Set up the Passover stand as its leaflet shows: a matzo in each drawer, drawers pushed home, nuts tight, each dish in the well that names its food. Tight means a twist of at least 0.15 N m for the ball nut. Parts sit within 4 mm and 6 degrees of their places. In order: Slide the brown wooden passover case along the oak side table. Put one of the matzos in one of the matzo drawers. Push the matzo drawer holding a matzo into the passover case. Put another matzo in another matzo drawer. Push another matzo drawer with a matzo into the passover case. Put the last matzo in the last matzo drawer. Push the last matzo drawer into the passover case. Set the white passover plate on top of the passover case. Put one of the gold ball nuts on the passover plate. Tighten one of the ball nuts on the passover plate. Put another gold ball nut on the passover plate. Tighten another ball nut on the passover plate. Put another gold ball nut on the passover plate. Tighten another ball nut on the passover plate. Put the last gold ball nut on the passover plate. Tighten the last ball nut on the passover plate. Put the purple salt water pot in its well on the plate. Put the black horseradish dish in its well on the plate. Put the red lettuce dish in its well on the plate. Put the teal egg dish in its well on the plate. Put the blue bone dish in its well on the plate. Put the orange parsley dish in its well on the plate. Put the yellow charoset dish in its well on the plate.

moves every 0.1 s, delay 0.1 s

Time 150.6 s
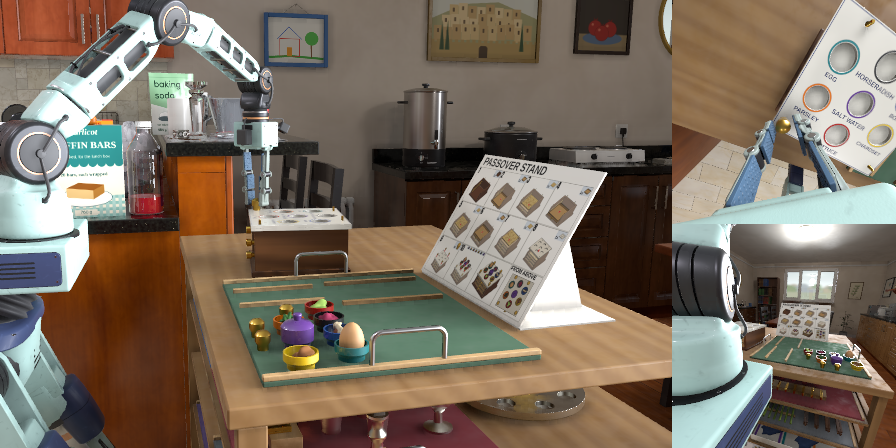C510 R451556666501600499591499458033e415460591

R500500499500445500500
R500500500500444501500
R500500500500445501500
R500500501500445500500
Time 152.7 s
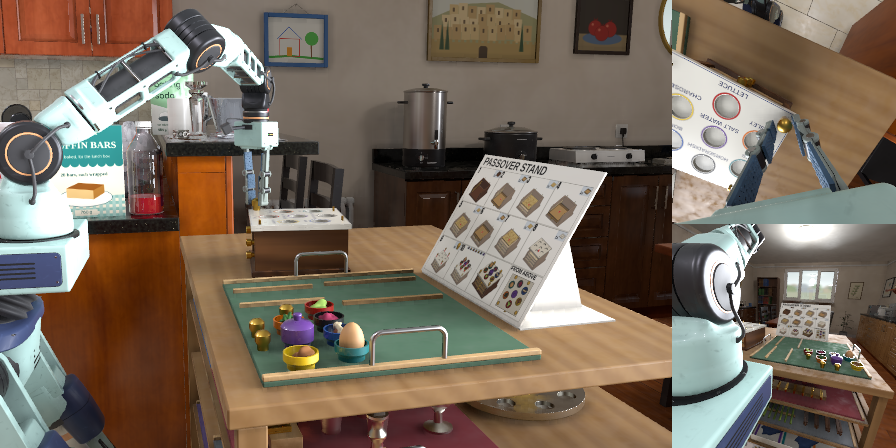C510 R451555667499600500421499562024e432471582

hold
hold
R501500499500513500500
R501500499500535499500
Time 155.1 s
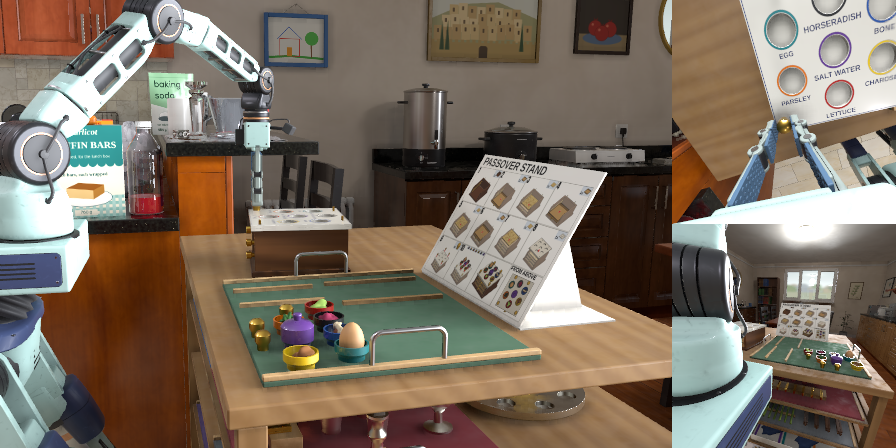C510 R451556667500600499506499400024e409459594

R499500500499541500500
R499500500499540500500
R499499500500540499500
R500500500500540500500
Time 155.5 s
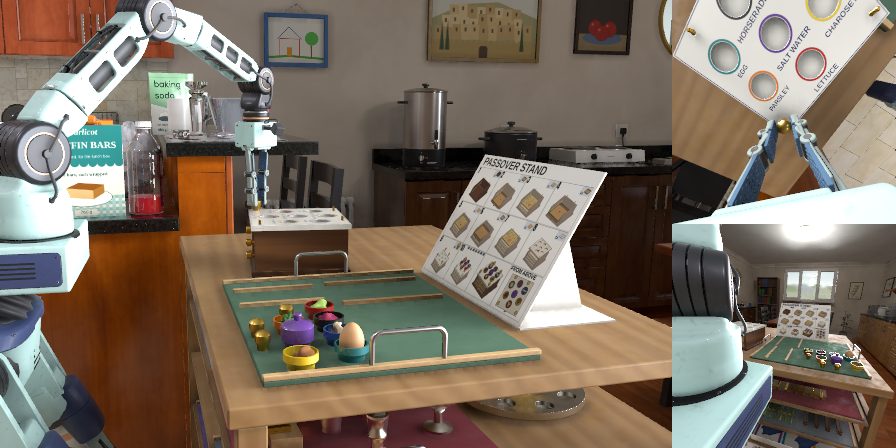C510 R451556667499600499445499417024e406458597

R500500501500531500500
R500500500500515500500
hold
hold
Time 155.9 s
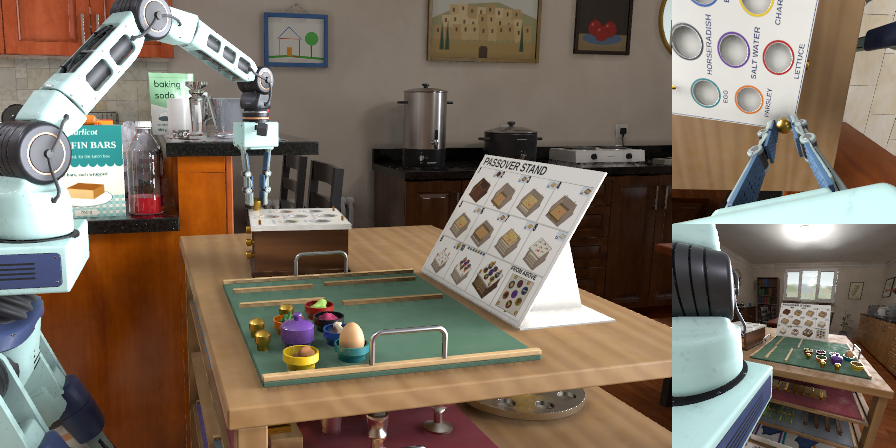C510 R451555667499600499415499447024e403458598

R500500500500508500500
R500500500500515500500
R501500500500511500500
hold
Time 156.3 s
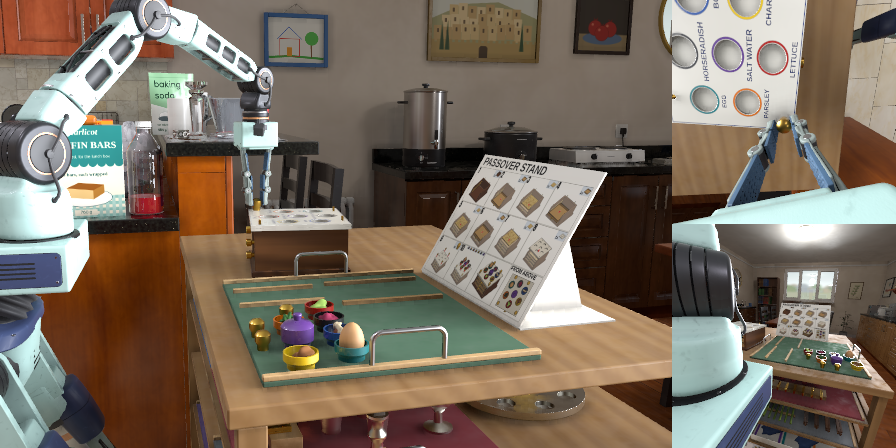C510 R451555667499600500410499457024e403458599

hold
R500500500500508499500
R500500500500515499500
R500500500500511500500
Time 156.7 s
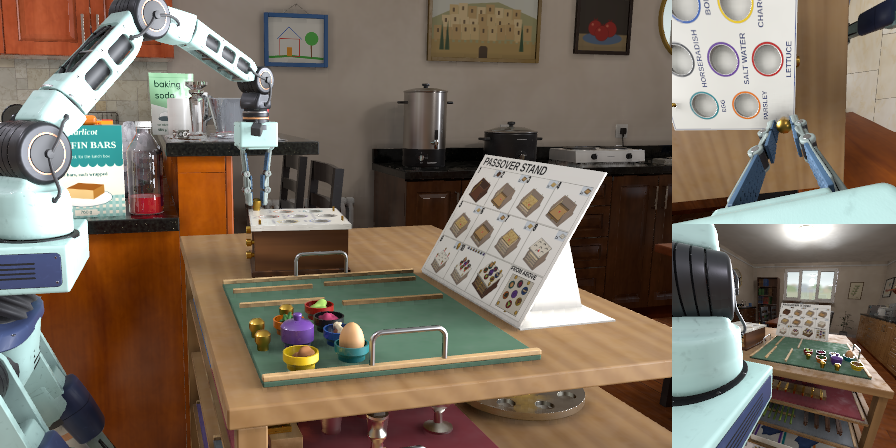C510 R451555667499600500407499463023e402458599

hold
hold
R501500500500501500514
R500500500500501500513
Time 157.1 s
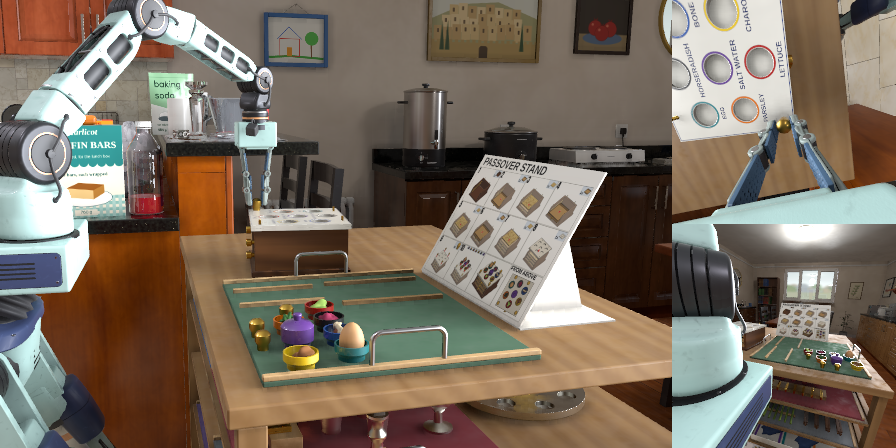C510 R451555667499600500404499472023e401458599

R500500500
hold
R500498500
R500488500
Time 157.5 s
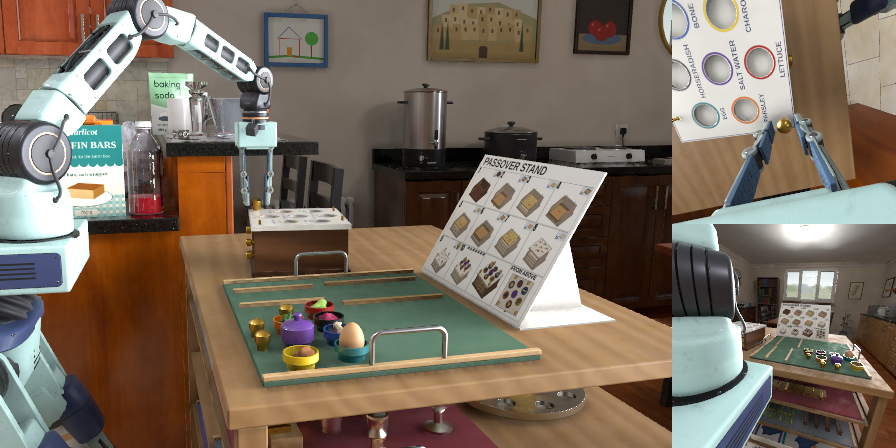C510 R451555667499600500404499473036e401458599

R500478500
R500474500
R500477499
R500486500
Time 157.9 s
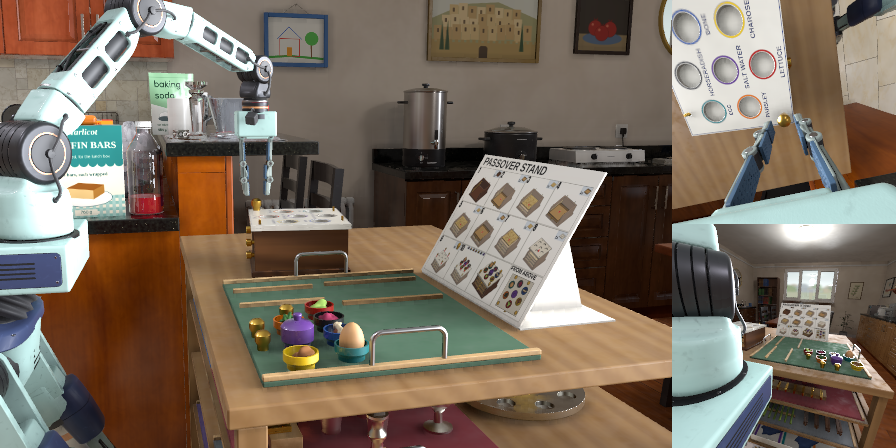C510 R451548667499600500404499473036e400456598

hold
hold
hold
hold
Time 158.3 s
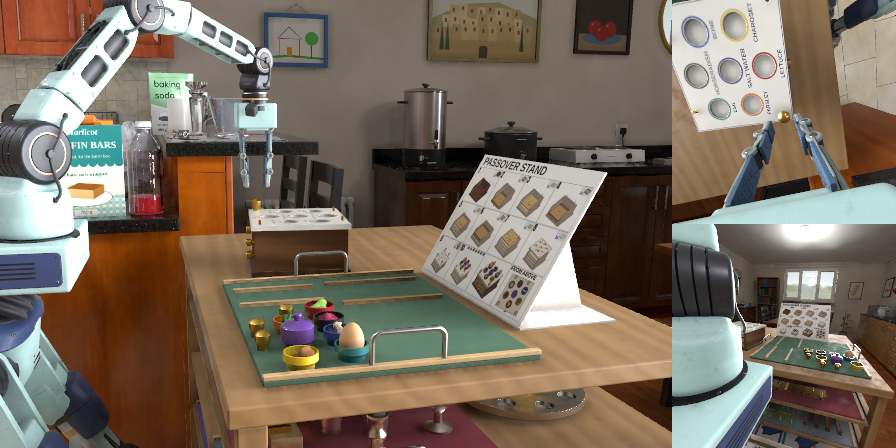C510 R451544667499600500404499473036e400455597

B500502500
R500500500 B500507500
B499515500
B499522500
B499527500
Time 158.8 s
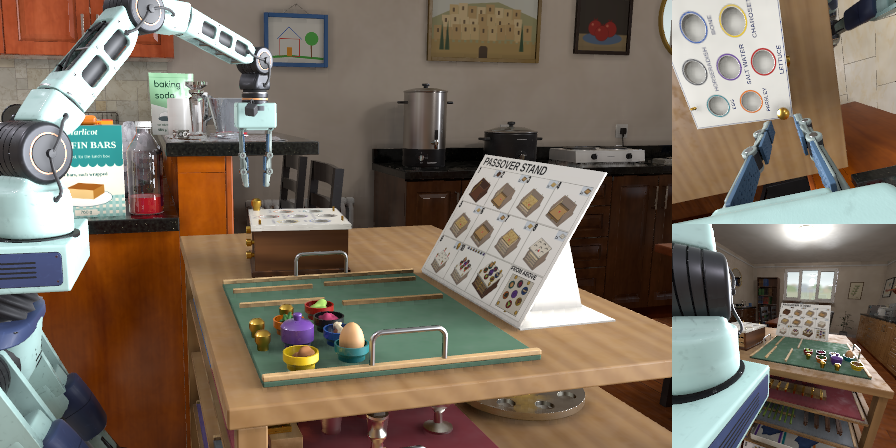C510 R450544669499600500404499473036e399455600

B499531499
B499532499
B499531500
B499527500
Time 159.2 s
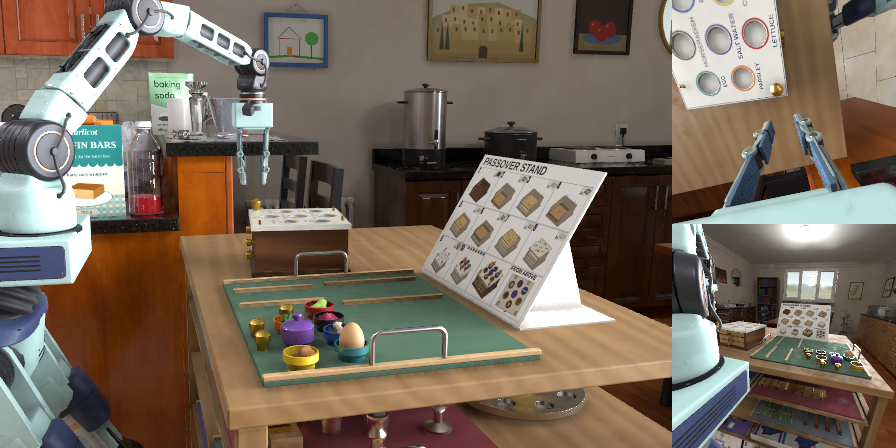C510 R447544682499600500404499473036e396455613

B499522500
B500515500
B500507500
hold
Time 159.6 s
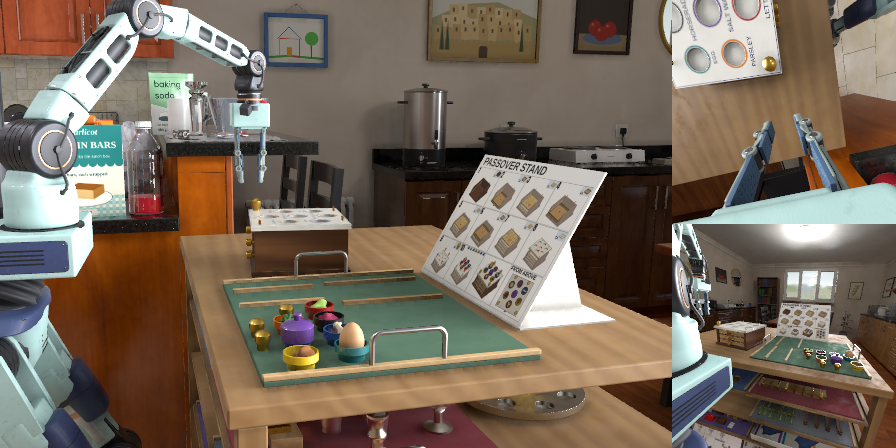C510 R444544692499600500404499473036e393455622

hold
hold
hold
hold
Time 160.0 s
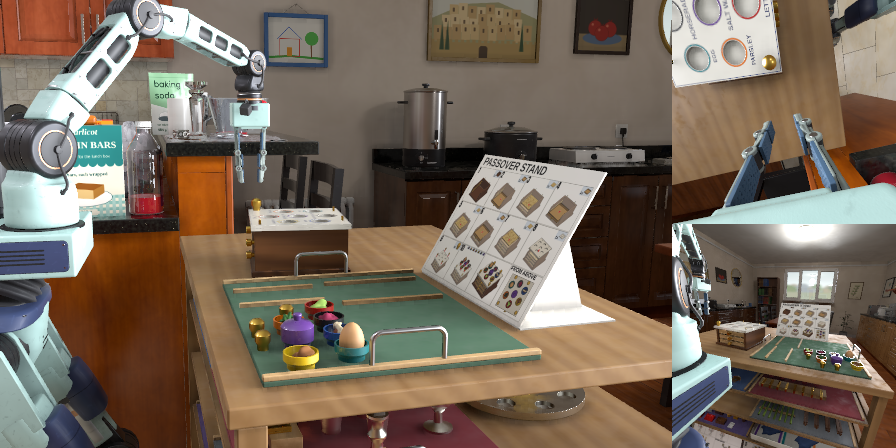C510 R444544692499600500404499473036e393455622

R501500488500496500500
R502500473500491500500
R504499457500487500500
R506499446500483500500
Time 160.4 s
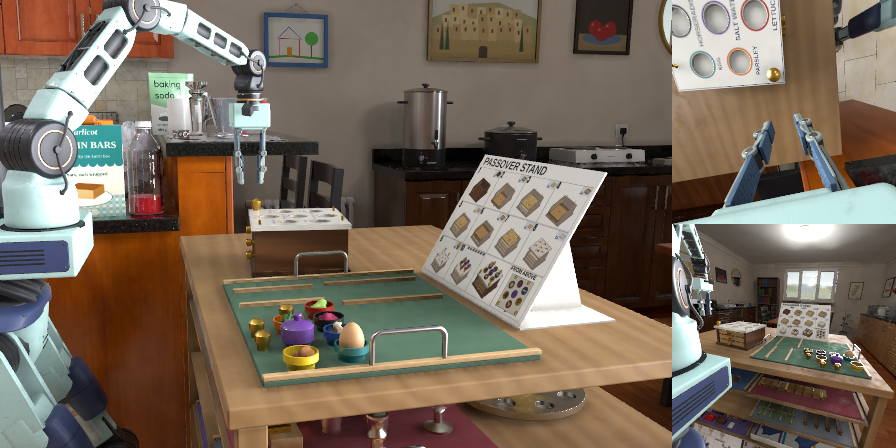C510 R445544681499600500408499462036e392450615

R507499439500481500500
R507499437500481500500
R507499437499481500500
R507499438499480501500
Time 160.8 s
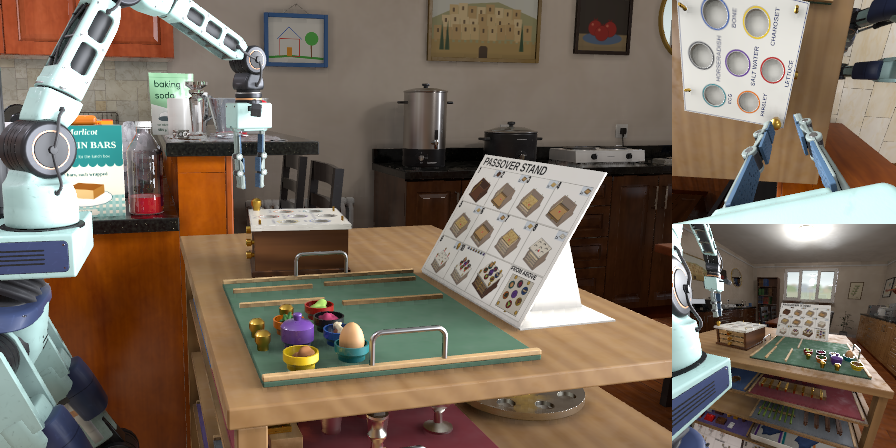C510 R448544658500600501420500440036e390442603

R507500438499480501500
R507500437499481500500
R506499438499481500500
R507499439499480500500
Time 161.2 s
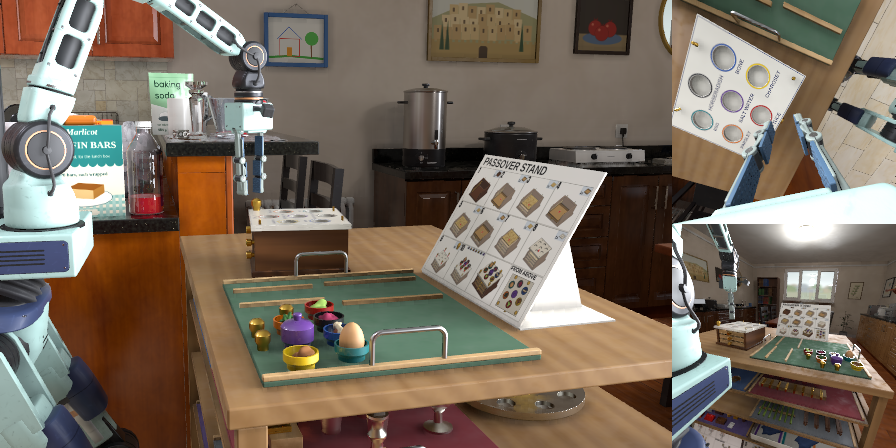C510 R451544630500600500441500419036e386436589

R508501440499481500500
R508502439499481500503
R506502439499480500500
R506501438499480500500
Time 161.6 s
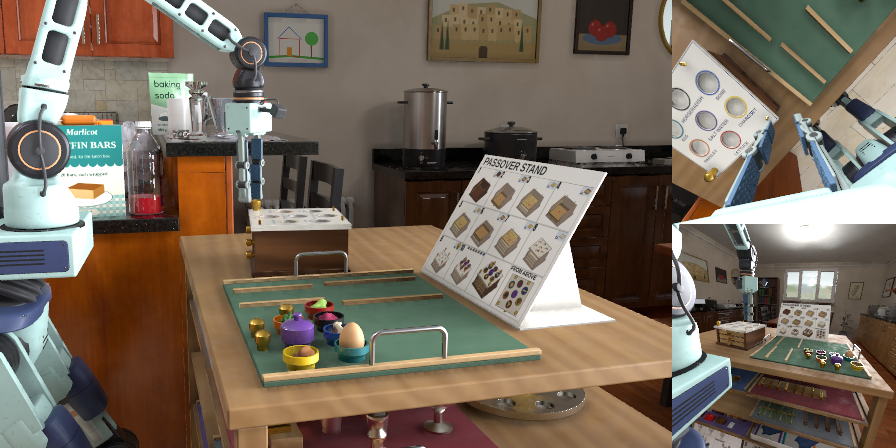C510 R455544604500600500467500406039e382433579

R506500439499480500496
R507501440499481500500
R508505440499480500500
R508510440499480500500
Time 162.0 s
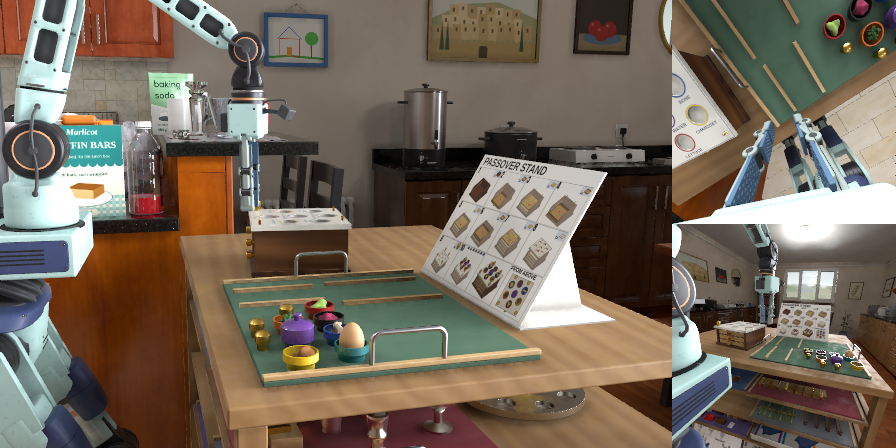C510 R458545574500600500500500400035e382433573

R508514441499480500500
R507517444499480500500
R507522444499480500500
R507526446499480500500
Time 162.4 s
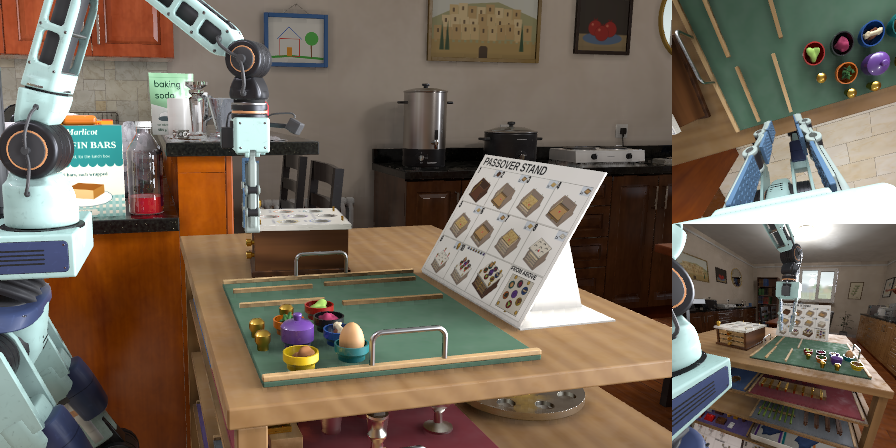C510 R461552552500600500526500403035e388435569

R507529446499480499500
R507529446499481499500
R507528446499481499500
R507527449499482499500
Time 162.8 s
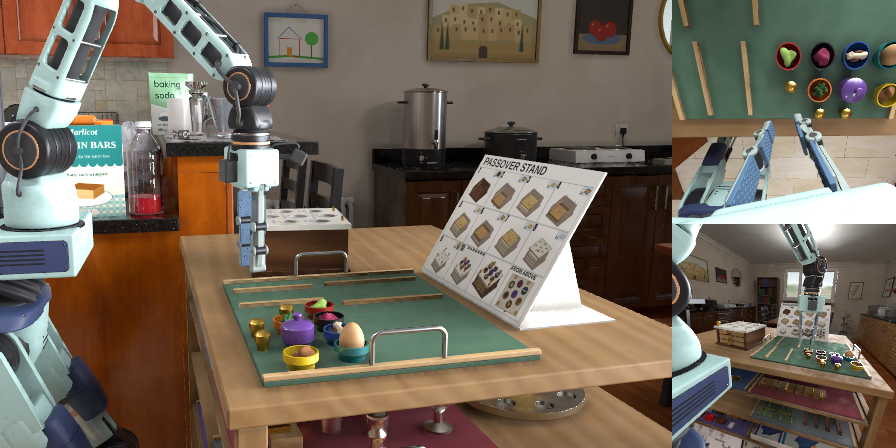C510 R465564528500600500553500415035e401440561

R504521459499486499500
R502514473499490499500
R501507487499494499500
R501502497
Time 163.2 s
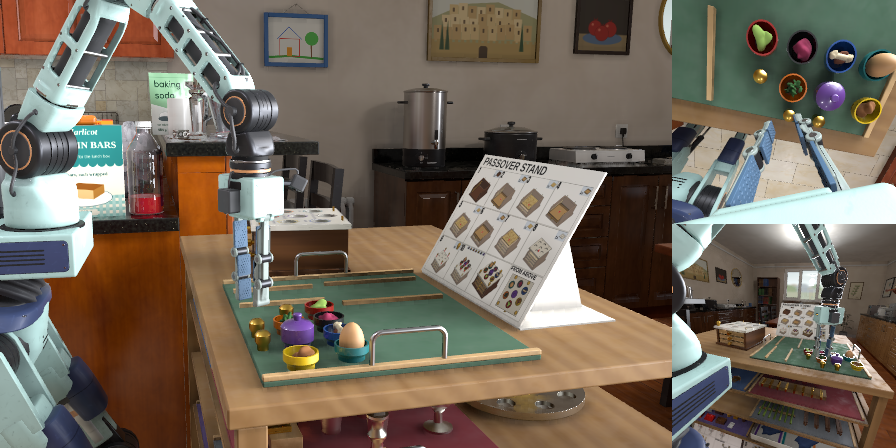C510 R466573512500600500568500427035e409447549

hold
hold
R503511498
R505522496
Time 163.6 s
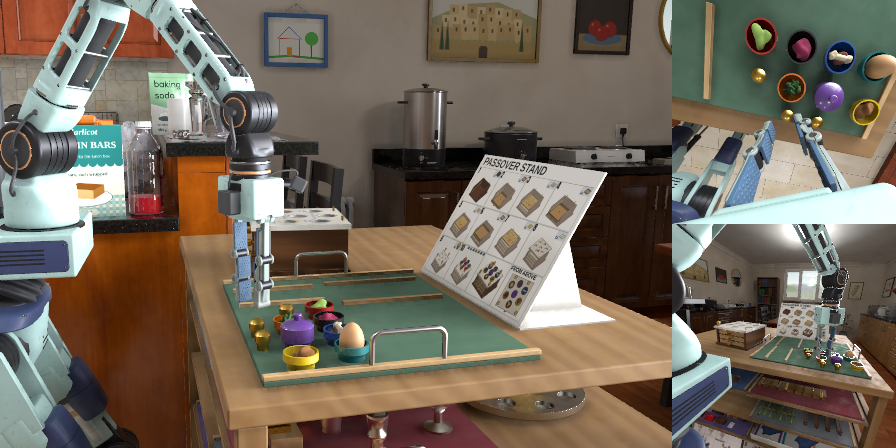C510 R467573512501600499569499427035e409447550

R504527497
R502523498
R500514500
hold
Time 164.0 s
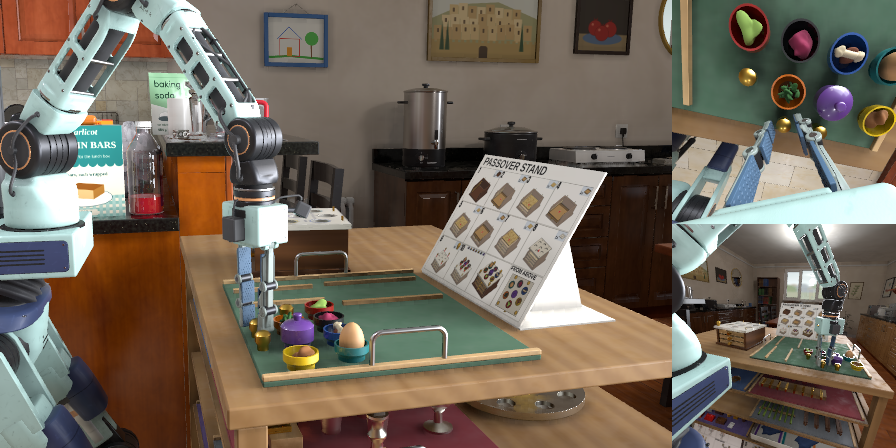C510 R468584511501600500568499427035e415453546

hold
R500499500500500500464
hold
hold
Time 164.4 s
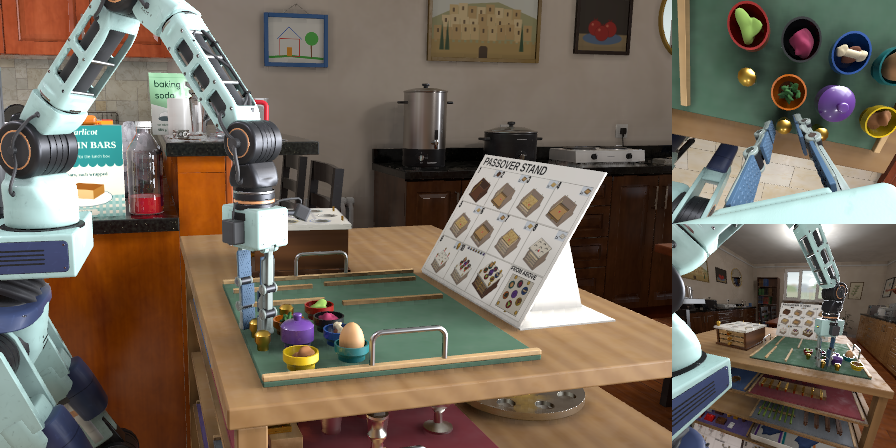C510 R468584511501600500568499427031e415453546

hold
hold
hold
R500489503500498500500
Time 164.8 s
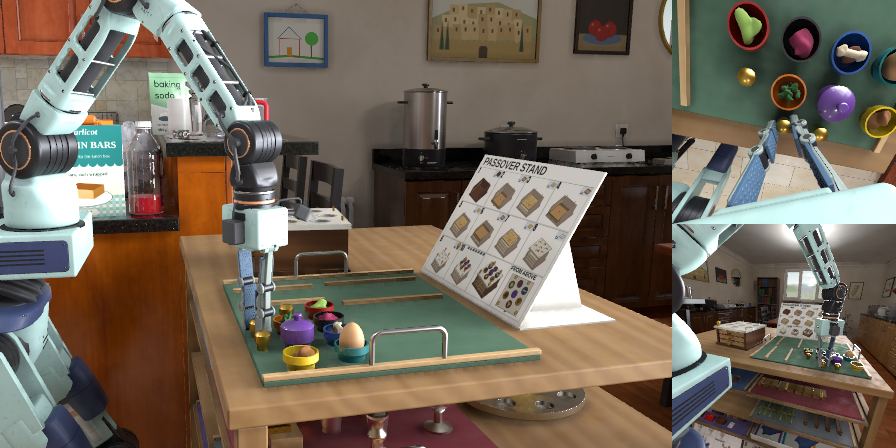C510 R468584511501600500568499427023e415453546

R501477509500495500500
R504470526500487500500
R508469542500479501500
R510470551500474501500
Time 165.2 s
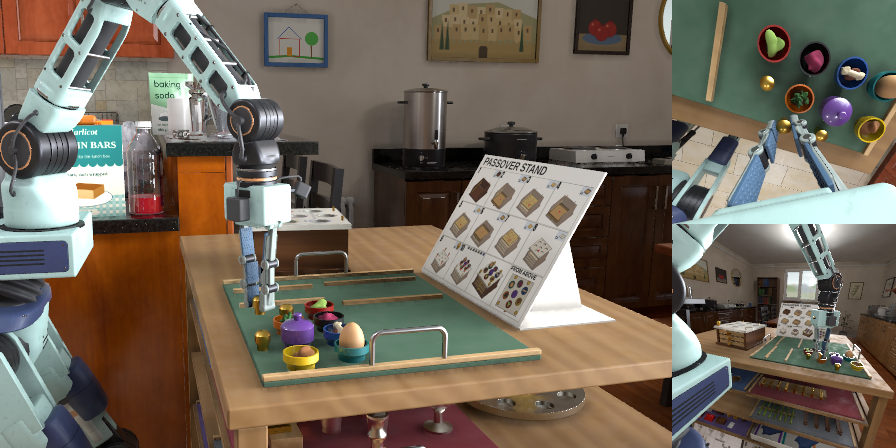C510 R469574518501600500578499437023e411448550

R510470552500473500500
R509471550500473500500
R510470551501473500500
R510472552501472501500
